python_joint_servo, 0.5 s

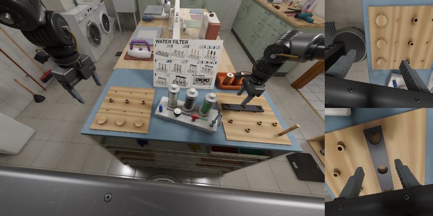R joints 109 39 -127 83 -67 17 -137, 581 -389 983, 0 0 -100, 100 0 0, 62. L joints 142 42 -129 127 -67 28 -117, 419 310 1141, 0 0 -100, 97 -24 0, 88. Torso joints 777. Camera 124 6 1464, 59 5 -80, 9 -100 0
right.servo_j([1.894, 0.676, -2.209, 1.451, -1.170, 0.296, -2.389])
right.gripper.move(0.062)
left.servo_j([2.471, 0.733, -2.257, 2.218, -1.178, 0.493, -2.034])
left.gripper.move(0.088)
torso.move(0.777)

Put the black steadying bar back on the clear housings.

right.servo_j([1.858, 0.673, -2.209, 1.441, -1.144, 0.277, -2.387])
right.gripper.move(0.060)
left.servo_j([2.471, 0.732, -2.257, 2.217, -1.178, 0.493, -2.033])
